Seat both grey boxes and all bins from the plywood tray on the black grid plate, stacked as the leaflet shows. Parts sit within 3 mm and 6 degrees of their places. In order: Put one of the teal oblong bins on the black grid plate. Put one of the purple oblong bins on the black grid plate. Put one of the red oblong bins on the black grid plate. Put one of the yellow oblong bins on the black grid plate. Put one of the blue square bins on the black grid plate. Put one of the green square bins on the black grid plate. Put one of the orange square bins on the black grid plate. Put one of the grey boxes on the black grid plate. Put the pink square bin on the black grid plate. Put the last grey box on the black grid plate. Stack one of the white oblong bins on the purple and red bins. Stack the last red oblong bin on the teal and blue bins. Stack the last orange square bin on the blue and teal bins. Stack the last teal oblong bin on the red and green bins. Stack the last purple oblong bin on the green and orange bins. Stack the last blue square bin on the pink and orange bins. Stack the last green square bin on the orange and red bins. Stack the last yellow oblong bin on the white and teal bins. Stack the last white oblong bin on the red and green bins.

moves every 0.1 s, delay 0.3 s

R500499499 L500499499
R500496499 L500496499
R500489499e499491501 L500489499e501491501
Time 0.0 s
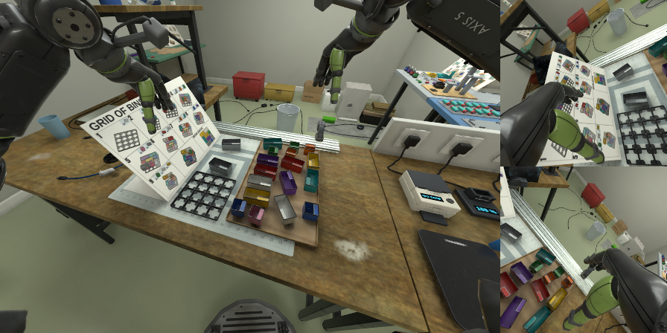C545 R551537358500600500497500600096t515488623i521606624m504606625r487607622l472604602e603519285 L446547342500600500503500400096t515512623i521394624m504394625r487393622l472396602e392542286

R500481498e500482501 L500481498e500482500
R500475498e500476500 L500475498e500476500
R500473499e498476501 L500473499e501476501
R500474499e498477501 L500474499e502477501
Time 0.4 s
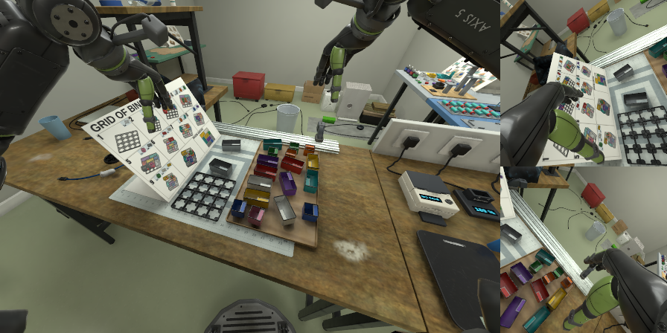C545 R551536358500600500497500600096t515488623i521606624m504606625r487607622l472604602e603520285 L446546342500600500503500400096t515512623i521394624m504394625r487393622l472396602e392543286

R500479498e500480501 L500479499e500480500
R500486498e502484500 L500487499e499485499
hold
L500499498
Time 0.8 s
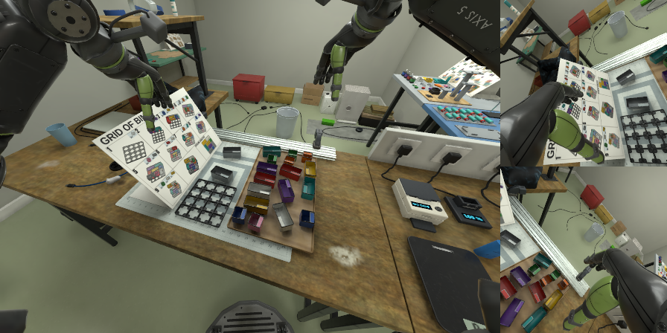C545 R551536358500600500497500600096t515488623i521606624m504606625r487607622l472604602e602520285 L446545342500600500503500400096t515512623i521394624m504394625r487393622l472396602e393542286

hold
hold
hold
hold
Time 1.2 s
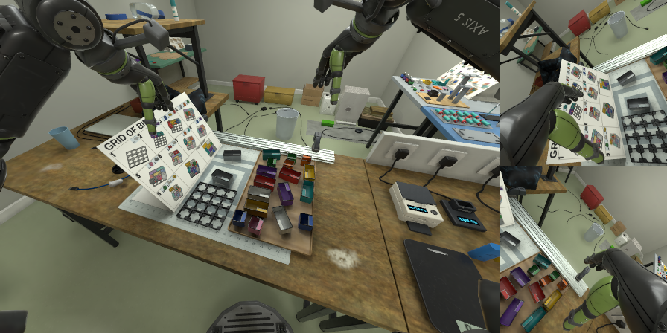C545 R551537358500600500497500600096t515488623i521606624m504606625r487607622l472604602e603519285 L446547342500600500503500400096t515512623i521394624m504394625r487393622l472396602e392542285

Ri498500500m500487500r500495501
Ri496500500m500461491r500472499l501485506
Ri495500500m501443468r501440477l505454502
Rm502453453r502441452l507437478
Ri498500500m502476459r505465447l506452454
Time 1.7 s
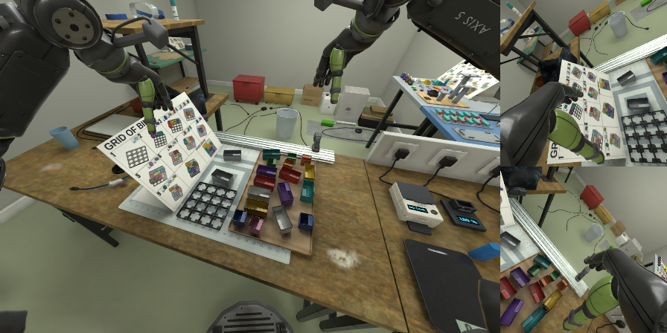C545 R551537358500600500497500600096t515488623i520606624m504599625r487604622l472604602e603519285 L446547342500600500503500400096t515512623i521394624m504394625r487393622l472396602e392542286

Rr503492467l505480457
Rr500499491l501498478
Rr500500498l501500496
Rt500509501i499491501r499500498l500501497 L498498497500501500500
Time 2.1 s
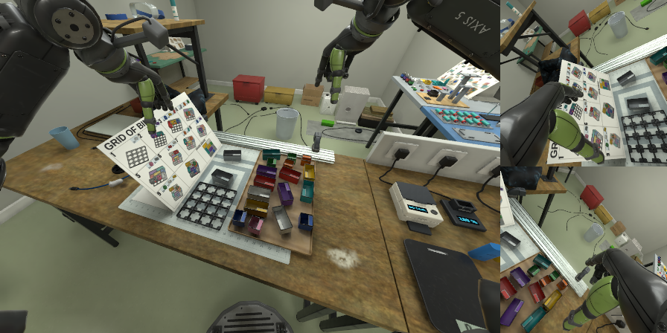C545 R551537358500600500497500600071t515488623i516604624m506544578r490540573l478538574e603519285 L446547342500600500503500400096t515512623i521394624m504394625r487393622l472396602e392542286

Rt500512501i499489501 L493496494500505500500e490497490
Rt500513501i500487501 L486494488500509500500e483496482
Rt500512500i500487500 L479492482500514500500e479500477
Rt500513500i500487500 L475491479500517500500
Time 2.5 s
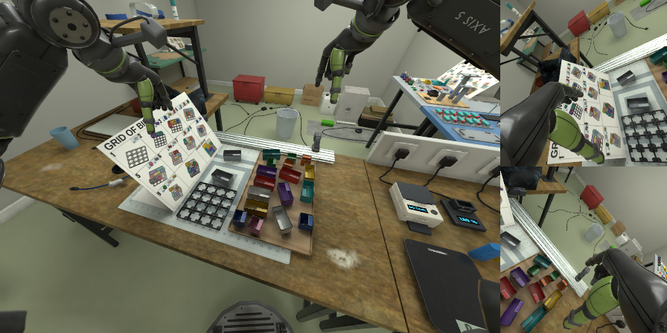C545 R551537358500600500497500600064t515492624i515600625m506543575r490540567l479539561e603519285 L446547341500600500501500400096t515512623i521394624m504394625r487393622l472396602e392542285

Rt500513500i500488500 L474490478500518499500
Rt500512500i500488500 L475491479500517499500
Rt500511500i500488500 L476491480500517500500
Rt500509500i500488500 L477491480500518500500
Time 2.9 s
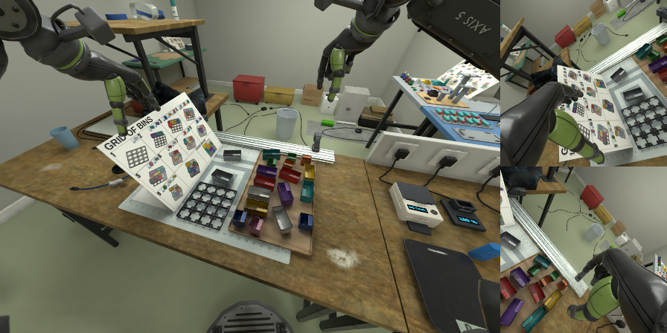C545 R551537358500600500497500600040t515508624i515583625m506543575r490540566l479539560e603519285 L437544335500600500480500402096t515512623i521394624m504394625r487393622l472396602e384541276

Rt500509500i500488500 L476493480500518500500
Rt500509500i501489500 L475493479500518500500
Rt500510500i500495500 L476492479500517500500
Rt500501499i500497499 L478492480500516500500
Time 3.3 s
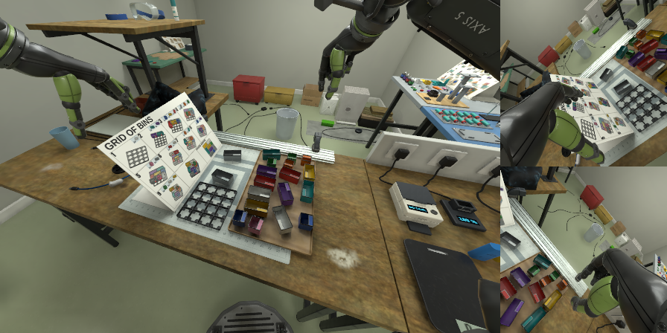C545 R551537358500600500497500600020t515521624i515569625m506543574r490540566l479539560e603519285 L426540326500600500455500411096t515512623i521394624m504394625r487393622l472396602e377544267

Rt501512497i502486496m500500498r500500498l500500499 L483493484500513500500
Rt500502500i500499500m500501500r501500500l501500500 L490494489500509500500
Rt501513496i502489496m500500498r500500499l500500499 L496497494
Rt499497501i499506502m500500501r500500501l500500501
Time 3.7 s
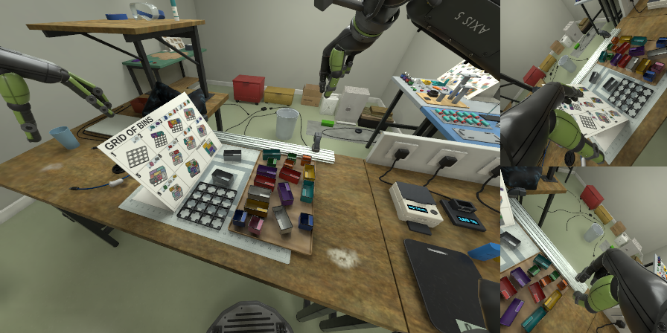C545 R551537358500600500497500600008t515529624i515561625m506543574r490540566l479539560e603519285 L416538318501600501434501425096t515512623i521394624m504394625r487393622l472396602e373545260

Rt500504499i500496499m499500500r500501500l500500499 L501499499499500501500
Rt501512496i502488495m500500498r500501498l500500498
Rt500499501i500502501m500500501r500500501l501500500
Rt499495503i498509503m500500501r500500501
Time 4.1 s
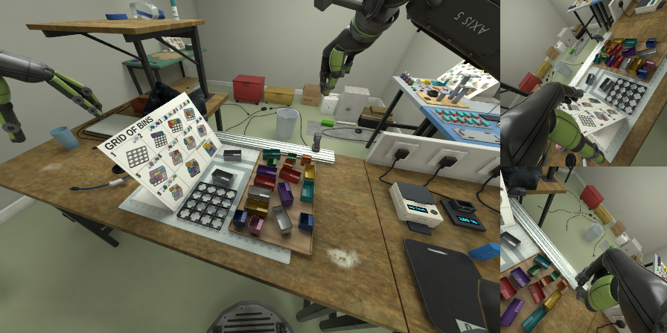C545 R551537358500600500497500600000t515537622i517555624m506543573r490540566l478539559e603519285 L413537316501600500430501429096t515512623i521394624m504394625r487393622l472396602e372545258

Rt499494502l500500502
R502498498t500497501i499505501 L502498498
R502498497
L502498498
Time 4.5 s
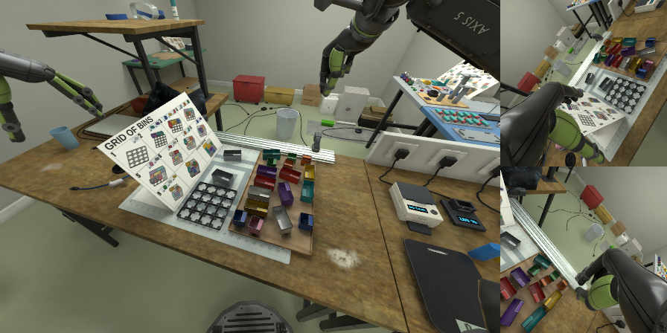C545 R551537358500600500497500600000t515535624i516557625m506543574r490540566l479539559e603519285 L413537316500600500430500429096t515512623i521394624m504394625r487393622l472396602e373545259

hold
hold
R501499499
B503503496
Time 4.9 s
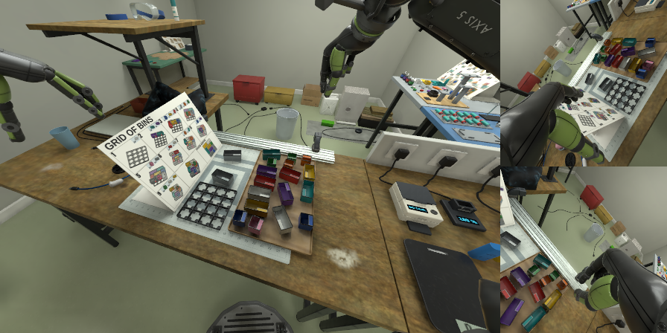C545 R551537357500600500497500600003t515534624i516559625m506544574r490541566l478539560e603519285 L414537316500600500430500429096t515512623i521394624m504394625r487393622l472396602e373545259

B511511487
B520522475
B529531464
B537538455
B542542450
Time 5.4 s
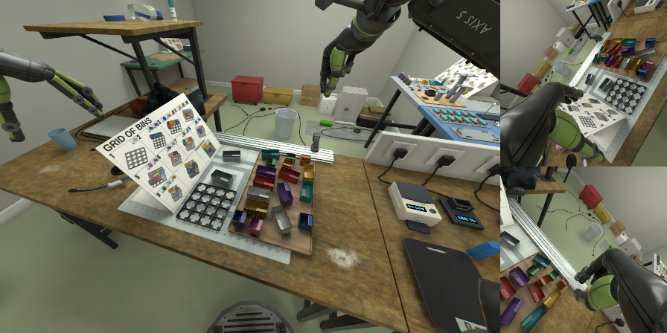C545 R551536358500600500497500600003t515534624i516559625m506544574r490541566l478539560e602519286 L414536316500600500430500429096t515512623i521394624m504394625r487393622l472396602e371545260

B544544448
B543543448
B540539452
B533534459
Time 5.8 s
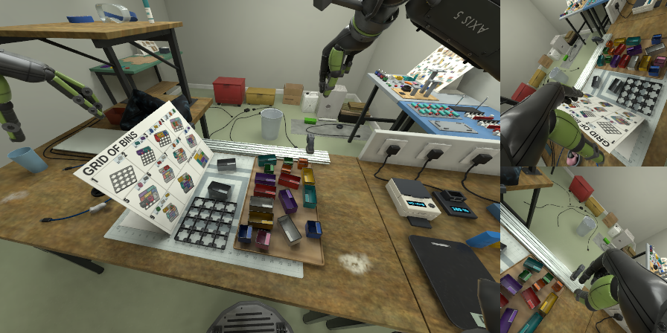C545 R551537358500600500497500600003t515534624i516559625m506544574r490541566l478539560e603519286 L413537317500600500430500428096t515512623i521394624m504394625r487393622l472396602e373545259

B526527467
B517518478
B508508491
hold
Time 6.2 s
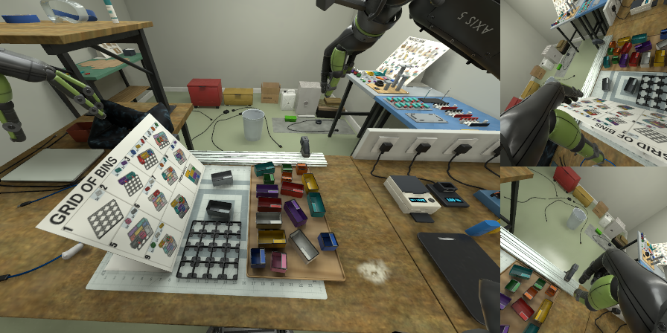C545 R552537357500600499497501600003t515534624i516559625m506544574r490541566l478539560e605519283 L414537316500600499430500429096t515512623i521394624m504394625r487393622l472396602e374545258

hold
hold
hold
hold
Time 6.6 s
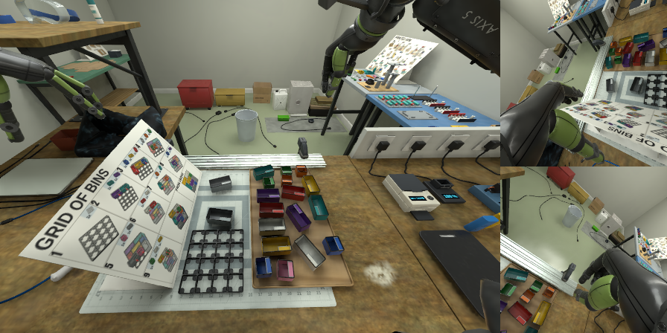C545 R552537356500600500497500600003t515534624i516559625m506544574r490541566l478539560e605519283 L415537315500600500430500429096t515512623i521394624m504394625r487393622l472396602e374545258

R499500501 L499500501
R500500498500500501500
R498501495499500504500
R494504494498499506500
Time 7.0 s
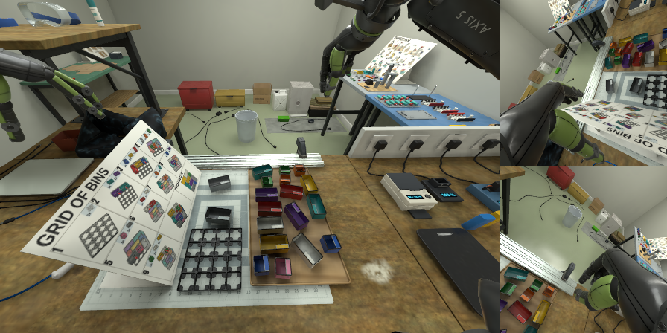C545 R551537358500600500497500600003t515534624i516559625m506544574r490541566l478539560e603519285 L414537316500600500430500429096t515512623i521394624m504394625r487393622l472396602e373545259

R489507495496498509500 L502498498
R484510494495498511500e501504501
R481511493493499514500e502504500
R478511490492499517500e503506501
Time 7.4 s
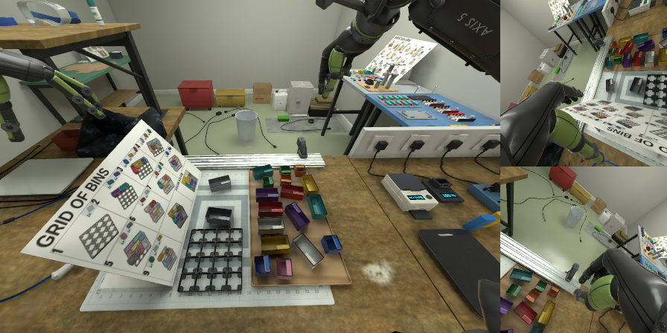C545 R549538357495600498497502600003t515534624i516559625m506544574r490541566l478539560e604520285 L414536316500600500430500429096t515512623i521394624m504394625r487393622l472396602e373545259

R475510487490499519500e504510502
R474509485488500521500e504511502
R472507484486501524500e504511502
R471504483484502526500e505514502
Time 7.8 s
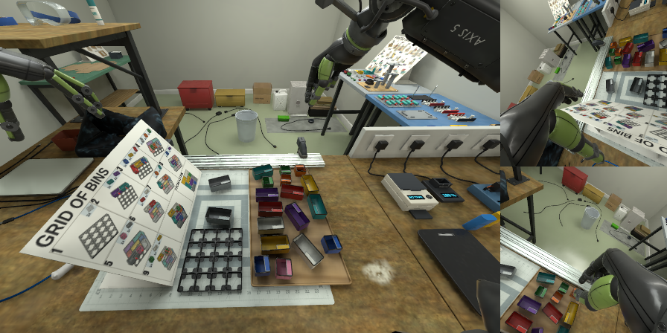C545 R540542354475596488493510599003t515534624i516559625m506544574r490541566l478539560e605522285 L414536316500600500430500429096t515512623i521394624m504394625r487393622l472396602e373545259

R471499483481503528500e506515501
R473495483479505530500e506514500
R475490484476507531500e506516500
R479486487473508531500e506517500
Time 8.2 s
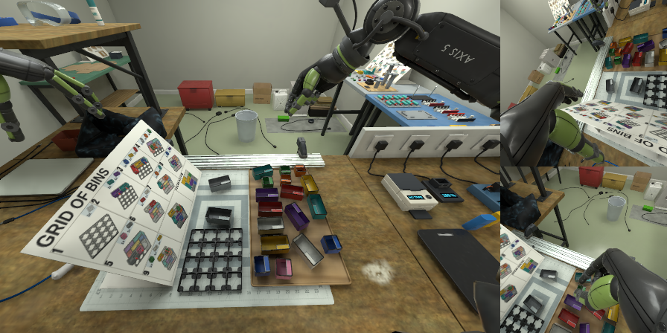C545 R526545347445578471488527596003t515534624i516559625m506544574r490541566l478539560e607527286 L414536316500600500430500429096t515512623i521394624m504394625r487393622l472396602e373545259

R483482492470509532500e506518500
R489480498467511533500e507517498
R496479505464513533500e507517497
R503481512461513532500e507519497
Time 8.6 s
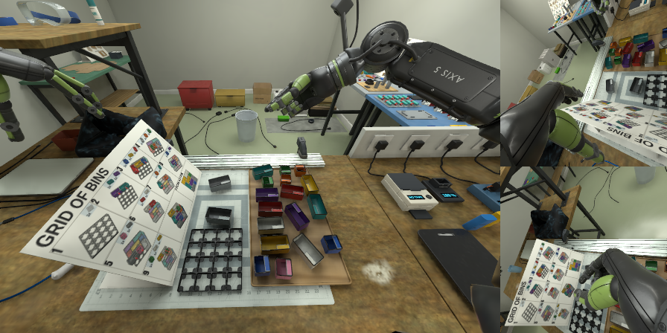C545 R513540340415533458479551583003t515534624i516559625m506544574r490541566l478539560e610534285 L414536316500600500430500429096t515512623i521394624m504394625r487393622l472396602e373545259

R510485519458514531500e507519496
R516492526456515531500e507518495
R521502531454515530500e507517494
R526512534452515529500e507515493
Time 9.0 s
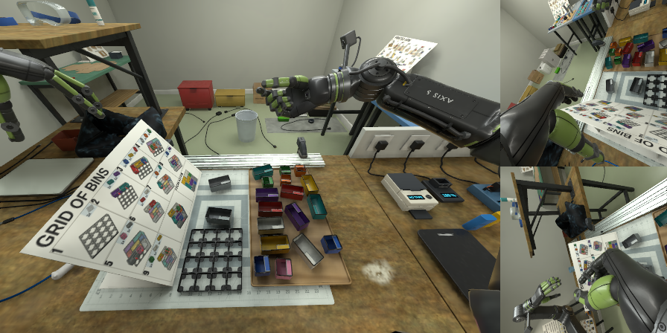C545 R510530343408469475460574555003t515534624i516559625m506544574r490541566l478539560e613541284 L414537316500600500430500429096t515512623i521394624m504394625r487393622l472396602e373545259

R530524535451515528500e507518493
R532535532450516527500e507518492
R533545528450516526500e507515491
R532554523450516524500e506511492
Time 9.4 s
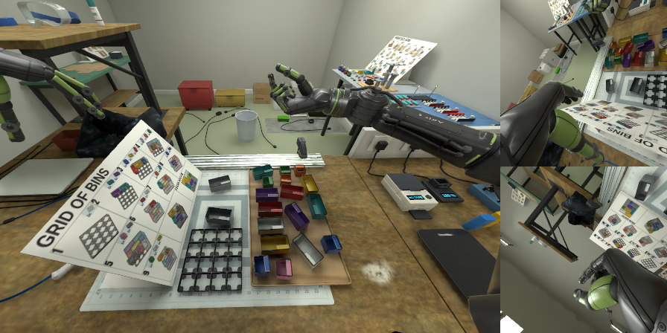C545 R519528359433433530433573514003t515534624i516559625m506544574r490541566l478539560e617548281 L414536316500600500430500429096t515512623i521394624m504394625r487393622l472396602e373545259

R531560516451516522500
R529562508453516520500
R528559501455517517500e505506492
R525556493457516513500e504503494
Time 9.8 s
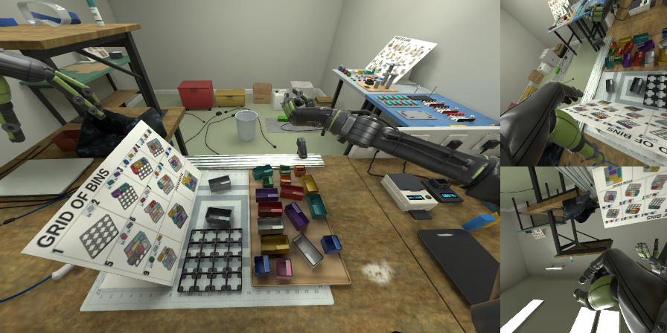C545 R535549374471459586410541489003t515534624i516559625m506544574r490541566l478539560e620554277 L414537316500600500430500429096t515512623i521394624m504394625r487393622l472396602e373545259

R521552486459515510500e504502494
R518546479460513508500e502500497
R514537474463511506500e502499497
R511532469465509505500
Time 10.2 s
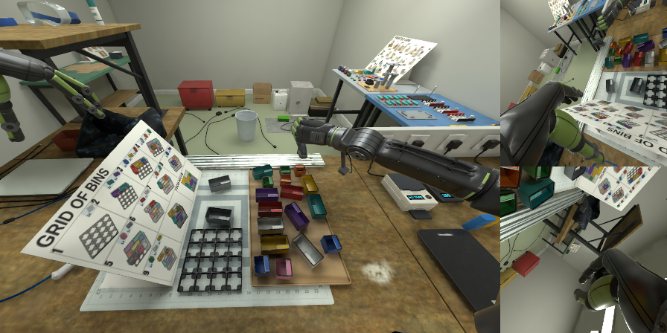C545 R548577376498520598401509496003t515534624i516559625m506544574r490541566l478539560e622557273 L414536316500600500430500429096t515512623i521394624m504394625r487393622l472396602e373545259

R508525465467507504500
R505520463469504503500
R502514462472502503500
R500508463474501503500
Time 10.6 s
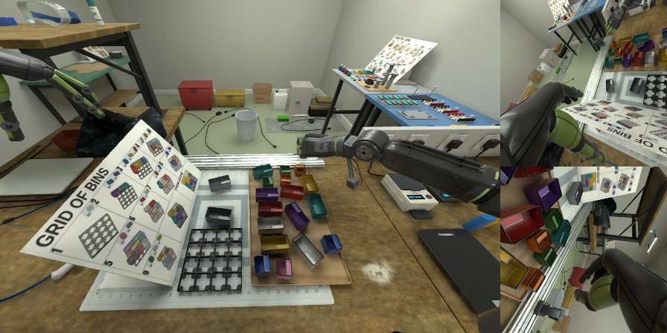C545 R554597364508569572401500511003t515534624i516559625m506544574r490541566l478539560e623557271 L414536316500600500430500429096t515512623i521394624m504394625r487393622l472396602e373545259

R500504465477500503500
R500501468480500503500
R499500472482499502500
R499498476485498502500
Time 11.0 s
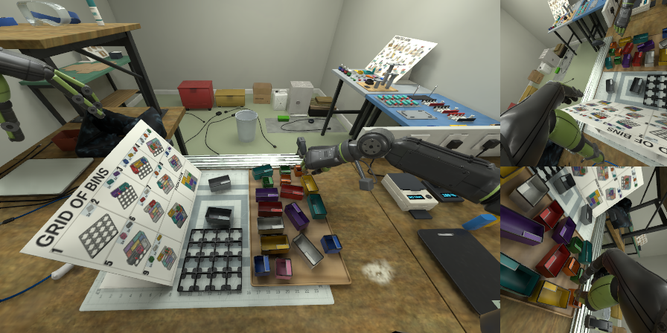C545 R555605347506593536401501515003t515534624i516559625m506544574r490541566l478539560e624556270 L414536316500600500430500429096t515512623i521394624m504394625r487393622l472396602e373545259

R499496480488498502500
R500497484491499501500
R500498489494499501500
R500498494
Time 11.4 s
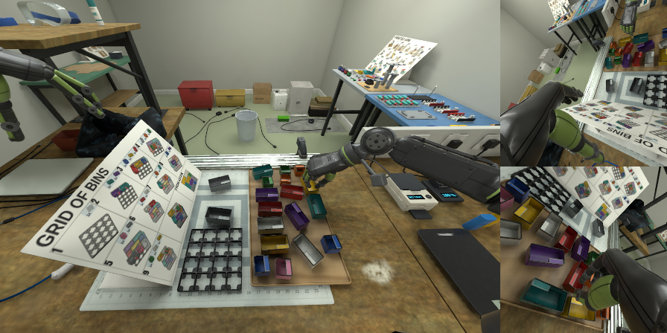C545 R554606333502599510401501513003t515534624i516559625m506544574r490541566l478539560e624556270 L414536316500600500430500429096t515512623i521394624m504394625r487393622l472396602e373545259

R500498497499500500500
R500499498499500500500
hold
hold
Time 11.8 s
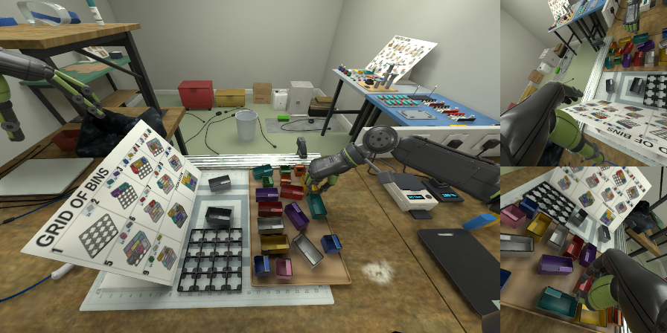C545 R554605328500600501401500511003t515534624i516559625m506544574r490541566l478539560e624556269 L414536316500600500430500429096t515512623i521394624m504394625r487393622l472396602e373545259

R502508502
R502517504
R502523503
R502523502501500500500
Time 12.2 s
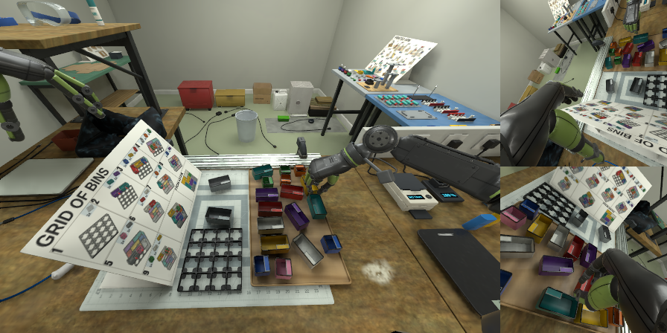C545 R554605328500600500401500511003t515534624i516559625m506544574r490541566l478539560e624556269 L414536316500600500430500429096t515512623i521394624m504394625r487393622l472396602e373545259

R501522500
R500519499
R500516499
R500513500
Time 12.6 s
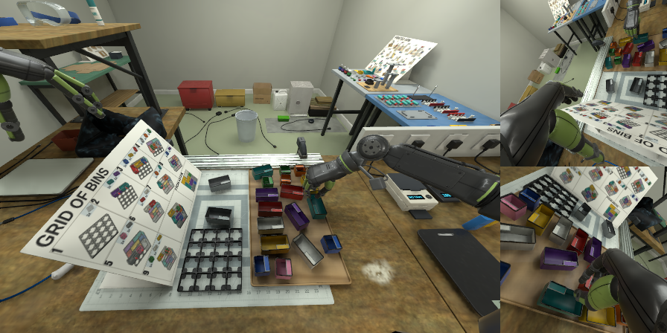C545 R555614330500600500401500511003t515534624i516559625m506544574r490541566l478539560e624559270 L414536316500600500430500429096t515512623i521394624m504394625r487393622l472396602e373545259

R500507500
hold
hold
hold
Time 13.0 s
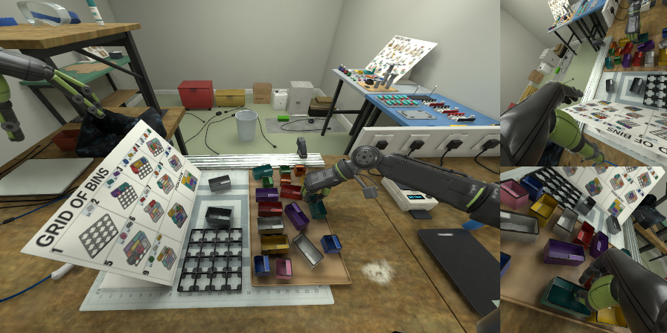C545 R555621330500600500401500511003t515534624i516559625m506544574r490541566l478539560e623562271 L414536316500600500430500429096t515512623i521394624m504394625r487393622l472396602e373545259

Rt500505500i501496500
R501499499
Rt500505500i501496500
Rt500505500i500496500
Rt500505500i500496500
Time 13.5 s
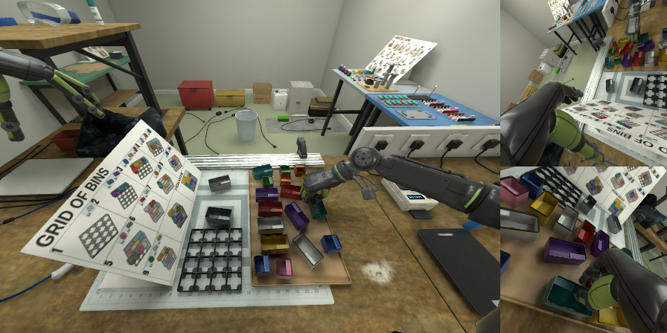C545 R555622330500600500401500511002t515534624i516559625m506544574r490541566l478539560e623562271 L414536316500600500430500429096t515512623i521394624m504394625r487393622l472396602e373545259

Ri500495500
R500495499t500503498i500496498r500500499l501500499
R500489499t501507497i502493497m500500497r500500497l501500497e501493500
R500482499i501494497
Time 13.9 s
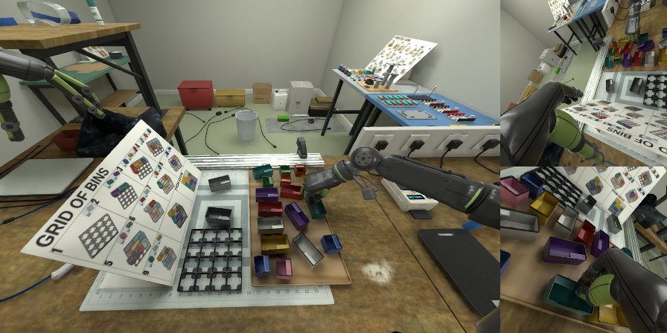C545 R555622330500600500401500511000t515540625i516555626m506544574r490541566l478539560e623562271 L414536316500600500430500429096t515512623i521394624m504394625r487393622l472396602e373545259

R499475500t501509498i501493498m500500497r500500497
R494472497500497500500m500500497r500500497l500500498
R484471492500490500500i501492498m500500497l500500498
R471475486499482501500m500500497r500500497l500500498
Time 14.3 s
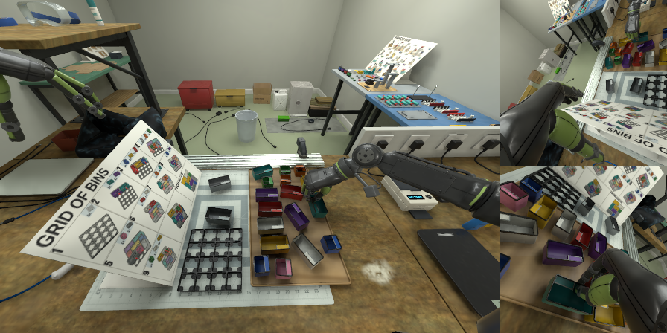C545 R555618330500600501401500511000t515540624i517553625m506544572r490540564l479539558e623560270 L414536316500600500430500429096t515512623i521394624m504394625r487393622l472396602e373545259

R459480481499474501500m500500497r500500497l500501498
R451486478499469500500e471498537
R449490478499468500500t501508497m500500497r500501498l500501498e464498540
R448492479499468501500e458500540
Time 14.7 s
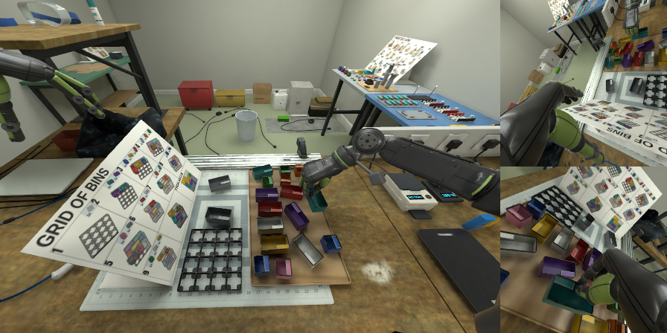C545 R548607327499600500400499497000t515541625i516554626m506544569r490540561l479539555e621558275 L414536316500600500430500429096t515512623i521394624m504394625r487393622l472396602e372545259

R447493478498468501500e452502539
R447495477498468500500m500501499r499501499l500501499e445503537
R447498477499468500500e440502533
R448502478499468500500e435502528
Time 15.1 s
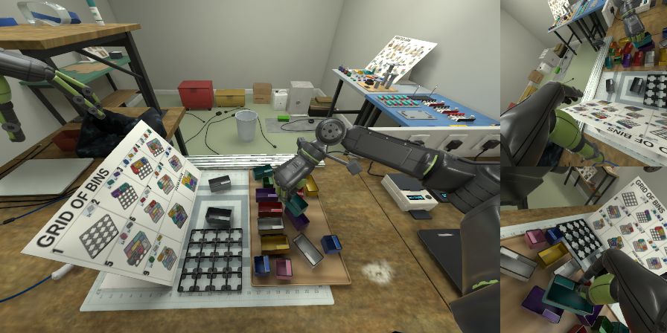C545 R526603318499600499412499452000t515541625i516553626m506544565r490541558l478541553e607558291 L414537316500600500430500429096t515512623i521394624m504394625r487393622l472396602e373545259

R449506477499469500500e431505522
R452510478499471500500e433507514
R458516481499473500500e437509507
R469522486500479500500e448510502
